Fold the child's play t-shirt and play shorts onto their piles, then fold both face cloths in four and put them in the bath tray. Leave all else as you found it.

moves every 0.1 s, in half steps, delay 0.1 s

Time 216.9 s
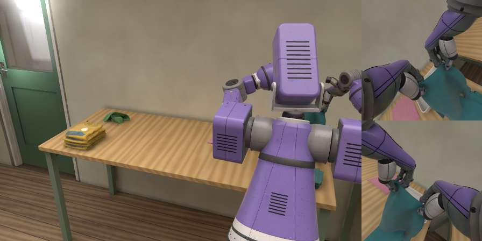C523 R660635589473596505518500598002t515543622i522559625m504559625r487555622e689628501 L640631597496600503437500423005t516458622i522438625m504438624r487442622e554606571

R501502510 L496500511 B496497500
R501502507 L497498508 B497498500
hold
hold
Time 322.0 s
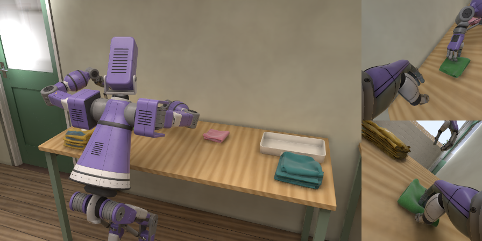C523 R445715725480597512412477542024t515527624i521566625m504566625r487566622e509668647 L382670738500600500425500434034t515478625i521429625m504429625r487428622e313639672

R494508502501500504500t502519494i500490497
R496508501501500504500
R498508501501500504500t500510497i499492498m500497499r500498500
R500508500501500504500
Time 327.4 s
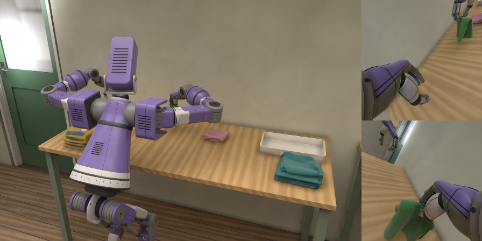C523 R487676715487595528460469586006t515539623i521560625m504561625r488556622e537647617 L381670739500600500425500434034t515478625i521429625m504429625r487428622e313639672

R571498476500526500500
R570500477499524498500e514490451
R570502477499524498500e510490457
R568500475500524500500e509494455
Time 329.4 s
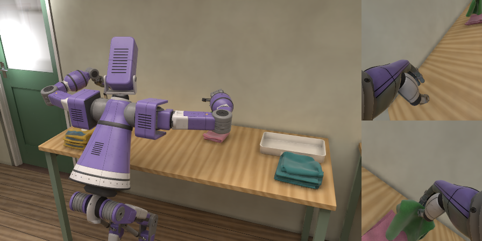C523 R557676690510595529531469590006t513539623i521560625m505561625r488556622e542644579 L381670738500600500425500434034t515478625i521429625m504429625r487428622e313639672

R539498484500510500500e500490487
R534498487500510500500
R531498490500510500500
R519502494
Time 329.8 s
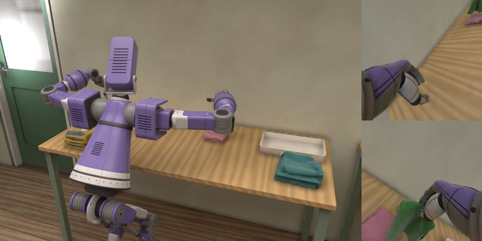C523 R566676687512595529537469588006t513539623i521559625m505561625r488556622e542643577 L381670738500600500425500434034t515478625i521429625m504429625r487428622e313639672

hold
R502500499
hold
hold
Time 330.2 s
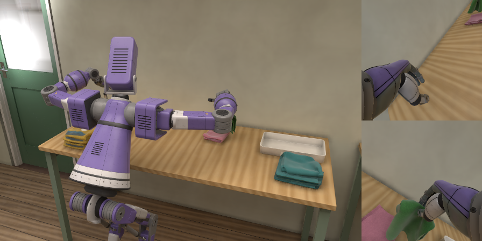C523 R567676686512595528538469587006t513539623i521559625m505561625r487556622e542643577 L381670739500600500425500434034t515478625i521429625m504429625r487428622e313639672

hold
B500498500
B500495500
B500492500
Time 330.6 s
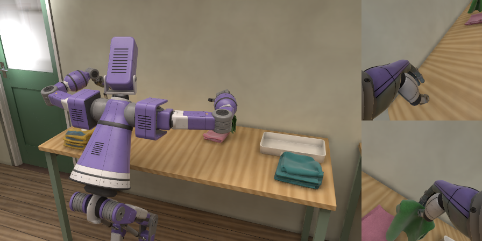C523 R568676686512595528538469587006t513539623i521559625m505561625r487556622e542643577 L382670738500600500425500434034t515478625i521429625m504429625r487428622e313639672

B500489500
B500486500
R500500500 B500484500
B500481500
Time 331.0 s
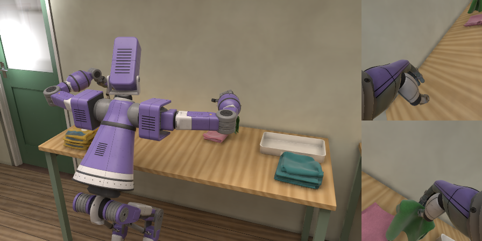C523 R573676684512595528538469587006t513539623i521559625m505561625r487556622e547643575 L387670736500600500425500434034t515478625i521429625m504429625r487428622e317639670

B500478500
B500476500
B500475499
B500472499
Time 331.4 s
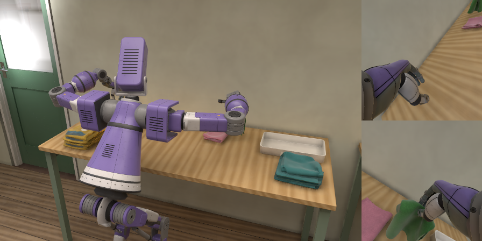C523 R582676680512595528538469587006t513539623i521559625m505561625r487556622e555643571 L396670732500600500425500434034t515478625i521429625m504429625r487428622e326639666

B500470500
B500468500
B500467500
B499465500
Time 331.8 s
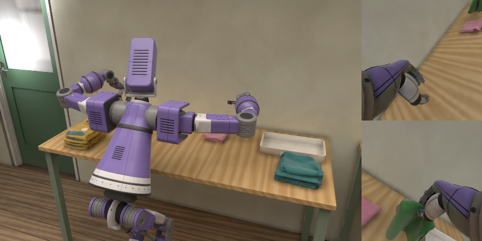C523 R595676674512595528539469587006t513539623i521559625m505561625r487556622e567643566 L409670727500600500425500434034t515478625i521429625m504429625r487428622e338639661

B499463500
B500463500
B500462500
B500462499
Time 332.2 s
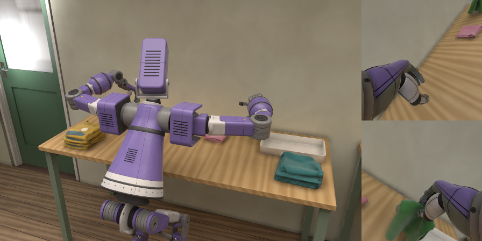C523 R609676668512595528538469587006t513539623i521559625m505561625r487556622e582643559 L424670720500600500425500434034t515478625i521429625m504429625r487428622e353639655

B500461499
B500461500
B500461500
B500461500
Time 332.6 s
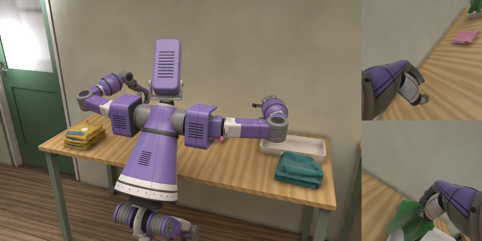C523 R625676661512595528539469587006t513539623i521559625m505561625r487556622e598643553 L440670714500600500425500434034t515478625i521429625m504429625r487428622e369639648

B500462500
B500463500
B500463499
B500466499
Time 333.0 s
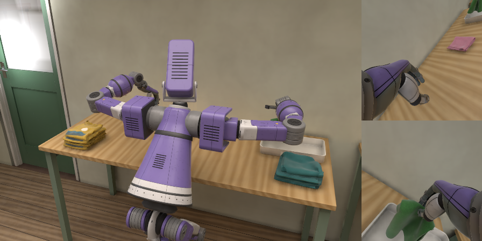C523 R641676654512595528539469587006t513539623i521559625m505561625r487556622e614643546 L455670707500600500425500434034t515478625i521429625m504429625r487428622e385639641

B500466500
B500468500
B499469500
B499471500
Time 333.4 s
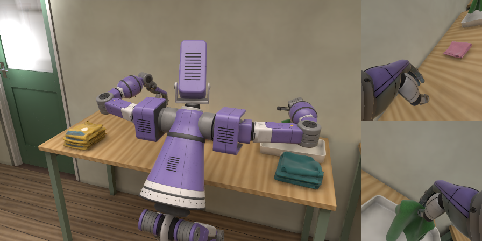C523 R654676648512595528539469587006t513539623i521559625m505561625r487556622e627643540 L469670701500600500425500434034t515478625i521429625m504429625r487428622e398639636

B500473500
B500476500
B500478500
B500481499
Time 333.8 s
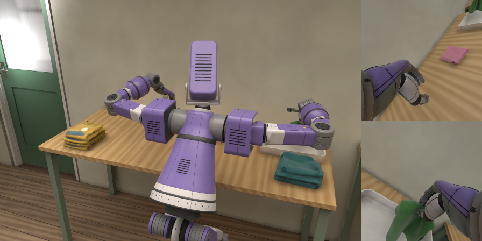C523 R665676643512595528539469587006t513539623i521559625m505561625r487556622e638643535 L480670696500600500425500434034t515478625i521429625m504429625r487428622e409639631

B500483499
B500485500
B500488500
B500491500
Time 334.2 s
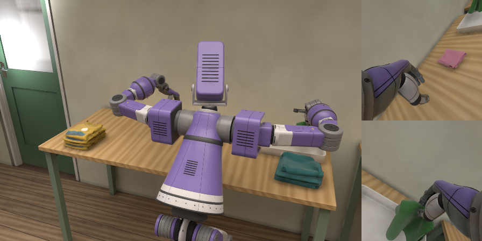C523 R672676640512595528539469587006t513539623i521559625m505561625r487556622e645643531 L486670694500600500425500434034t515478625i521429625m504429625r487428622e417639628

B500494500
hold
hold
hold
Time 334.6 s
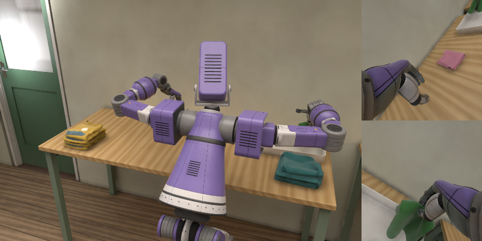C523 R674676639512595528539469587006t513539623i521559625m505561625r487556622e648643530 L488670693500600500425500434034t515478625i521429625m504429625r487428622e419639626

hold
hold
hold
hold
